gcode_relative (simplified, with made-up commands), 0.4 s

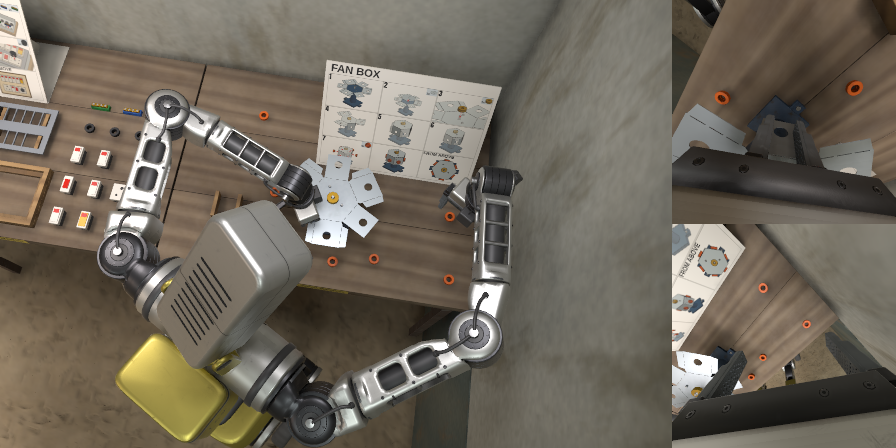R 561 -232 241, 0 0 -100, -9 -100 0, 110. L 402 85 98, 11 -7 -99, 52 85 0, 28. Base. Camera 54 -214 1353, 28 17 -95, 61 -79 4

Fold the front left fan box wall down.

T2 G91 G1 X7.3 Y23.6 Z50.1 A0.7 B1.0 C3.9 S27.9
M100 (base) 0.4 -0.1 0.0
